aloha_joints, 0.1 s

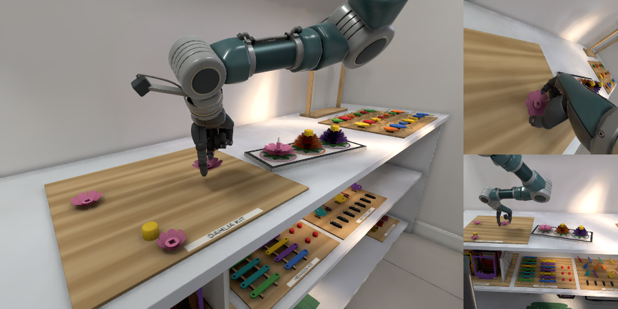R joints 30 45 -68 111 13 -103 121, 424 -209 64, 0 0 -100, 48 -88 0, 36, tips 15 10 125, 15 78 126, 6 44 68, -10 41 61, -21 40 55. Torso joints 810. Base. Camera 100 158 261, 54 -77 -35, -82 -57 -2
[0.522, 0.783, -1.179, 1.943, 0.227, -1.790, 2.109, 0.38, 0.015, 0.010, 0.125, 0.015, 0.078, 0.126, 0.006, 0.044, 0.068, -0.010, 0.041, 0.061, -0.021, 0.040, 0.055, 0.810, 0.000, 0.000, 0.000]

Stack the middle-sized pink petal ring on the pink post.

[0.498, 0.908, -1.115, 2.026, 0.284, -1.772, 2.107, 0.22, 0.015, 0.014, 0.125, 0.015, 0.075, 0.125, 0.006, 0.044, 0.068, -0.010, 0.041, 0.061, -0.021, 0.040, 0.055, 0.810, 0.000, 0.000, 0.000]
